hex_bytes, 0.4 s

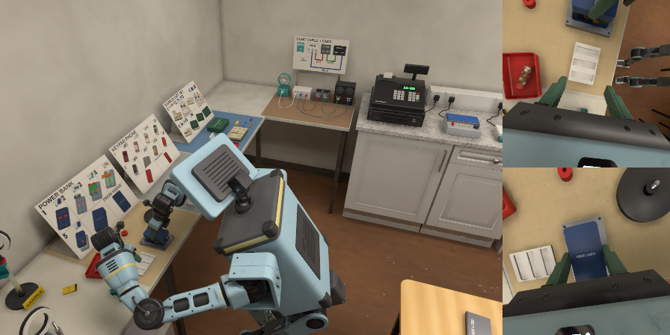R -442 1171 1147, -32 94 12, 32 -1 95, 57. L -496 1116 955, 13 91 39, 95 0 -32, 70. Camera 2084, -1 58 81, 100 1 0

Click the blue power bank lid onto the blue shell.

8017EC86774E8017DB8FE8018008008008008005C1
